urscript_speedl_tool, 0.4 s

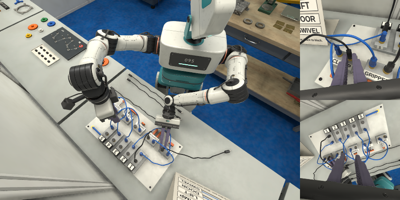R -135 552 239, 8 100 3, -34 0 94, 27. L 76 854 191, -14 62 -77, -98 0 18, 13. Base. Camera 1767, 0 87 49, 100 0 0

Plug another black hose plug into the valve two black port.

speedl(in_tool([0.000, 0.000, 0.000, 0.00, 0.00, 0.00]), a=5) # right
rq_move(200) # right
speedl(in_tool([0.005, 0.000, -0.005, 0.00, 0.01, 0.00]), a=5) # left
rq_move(202) # left
set_base([0.000, 0.000, 0.000])
